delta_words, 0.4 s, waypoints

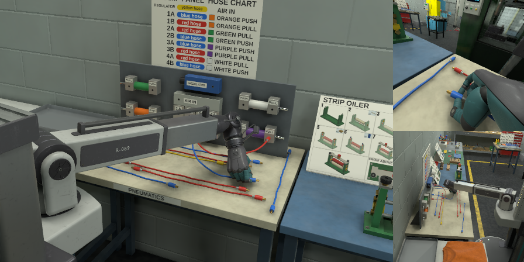R 222 712 1272, 43 90 -2, -17 5 -98, 0, tips 18 37 104, 19 59 103, 7 32 73, -8 28 67, -17 31 58. Base. Camera 719, 2 38 93, 100 -4 0

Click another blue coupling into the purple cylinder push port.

R left 14 up 52 away 43 tipaway 1 ccw 21 tipleft 1 open 1t502513492i503486492m500500495r500500495l500501498 B500500500
